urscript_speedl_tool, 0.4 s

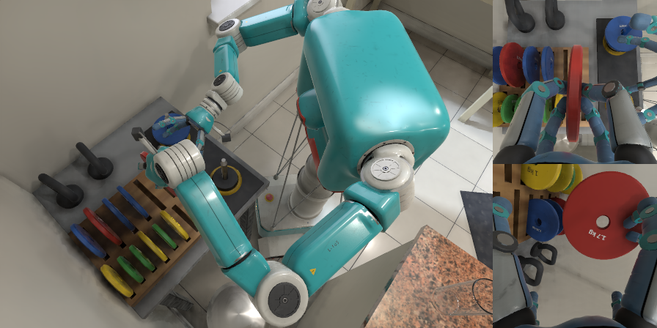R -175 705 426, -63 29 -72, -51 -85 11, 126, tips 0 -86 115, 86 0 115, 0 86 115, -86 0 115. L -199 644 330, -43 82 38, 3 -40 91, 14, tips 0 12 121, 14 0 122, 0 -15 123, -15 0 122. Base. Camera 1670, 2 88 47, 100 -2 0

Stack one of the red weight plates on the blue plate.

speedl(in_tool([0.071, -0.008, 0.028, -0.48, 0.23, 0.01]), a=5) # right
rq_move(0) # right
set_thumb([0.000, 0.000, 0.000]) # right
set_index([0.000, 0.000, 0.000]) # right
set_middle([0.000, 0.000, 0.000]) # right
set_ring([0.000, 0.000, 0.000]) # right
speedl(in_tool([0.000, 0.000, 0.000, 0.00, 0.00, 0.00]), a=5) # left
rq_move(254) # left
set_thumb([0.000, 0.000, 0.000]) # left
set_index([0.000, 0.000, 0.000]) # left
set_middle([0.000, 0.000, 0.000]) # left
set_ring([0.000, 0.000, 0.000]) # left
set_base([0.000, 0.000, 0.000])
